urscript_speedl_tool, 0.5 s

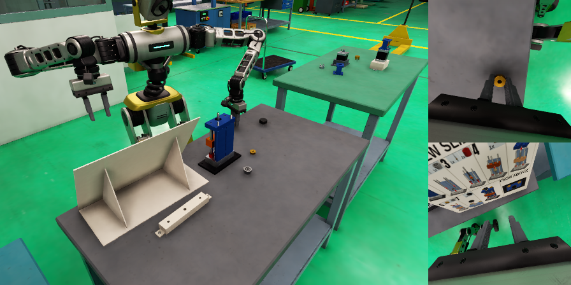R -367 410 792, 8 99 -11, -81 0 -59, 40. L 105 677 1221, 0 100 0, -54 0 84, 22. Base. Camera 703, 0 55 84, 100 0 0

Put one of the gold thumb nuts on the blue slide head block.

speedl(in_tool([0.000, 0.000, 0.000, 0.00, 0.00, 0.00]), a=5) # right
rq_move(163) # right
speedl(in_tool([0.048, -0.051, -0.084, 0.00, 0.00, 0.00]), a=5) # left
rq_move(255) # left
set_base([0.000, 0.000, 0.000])
